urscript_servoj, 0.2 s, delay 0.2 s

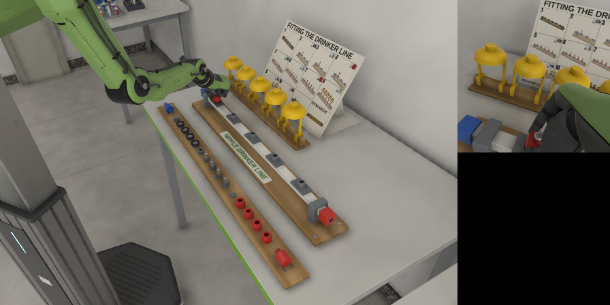R joints 10 9 69 -37 48, 567 -235 97, 24 30 -92, 79 -62 0, 8, tips 12 31 123, 16 63 125, 7 45 62, -10 44 55. Torso joints 937. Base. Camera -458 -821 786, 68 37 -63, 43 -90 -7
servoj([0.1760, 0.1531, 1.1983, -0.6481, 0.8304])
rq_move(233)
set_thumb([0.012, 0.031, 0.123])
set_index([0.016, 0.063, 0.125])
set_middle([0.007, 0.045, 0.062])
set_ring([-0.010, 0.044, 0.055])
set_torso([0.937])
set_base([0.000, 0.000, 0.0000])

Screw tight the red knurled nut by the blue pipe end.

servoj([0.1614, 0.1656, 1.2121, -0.6427, 0.8783])
rq_move(255)
set_thumb([0.020, 0.051, 0.116])
set_index([0.018, 0.044, 0.118])
set_middle([0.007, 0.044, 0.063])
set_base([0.000, 0.000, 0.0002])
